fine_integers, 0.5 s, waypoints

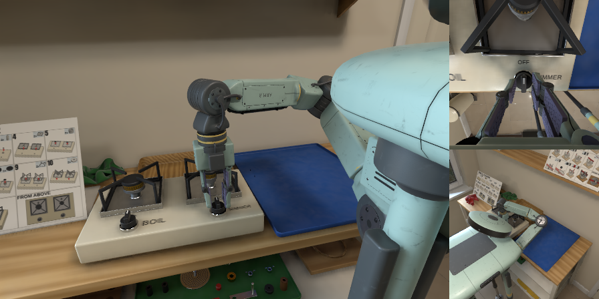R 423 306 106, 0 -2 -100, 5 -100 2, 30. Base. Camera -73 353 443, 91 -13 -39, -15 -99 -4
42336,30624,10627,31182,844,19,2980,0,0,0

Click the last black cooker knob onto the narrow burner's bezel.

42168,31483,17221,31177,838,19,7997,-8,16,0
